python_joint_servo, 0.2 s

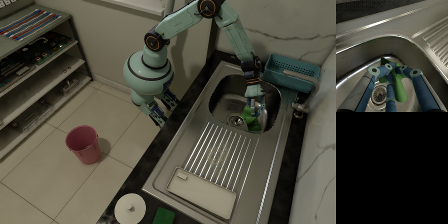R joints -1 32 99 -82 32 -138, 604 -124 847, 47 -52 -71, -83 -54 -15, 6, tips 0 0 146, -3 16 143, -16 4 141. Torso joints 182. Base. Camera 543 -959 1714, -31 56 -77, 88 47 -1
arm.servo_j([-0.013, 0.561, 1.731, -1.432, 0.564, -2.407])
arm.gripper.move(0.006)
arm.move_thumb(0.000, 0.000, 0.146)
arm.move_index(-0.003, 0.016, 0.143)
arm.move_middle(-0.016, 0.004, 0.141)
torso.move(0.182)
base.move(0.000, 0.000, 0.000)

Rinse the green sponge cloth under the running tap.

arm.servo_j([0.000, 0.515, 1.717, -1.239, 0.571, -2.456])
arm.gripper.move(0.014)
arm.move_thumb(0.000, 0.023, 0.130)
arm.move_index(-0.019, -0.011, 0.124)
arm.move_middle(0.000, 0.000, 0.132)
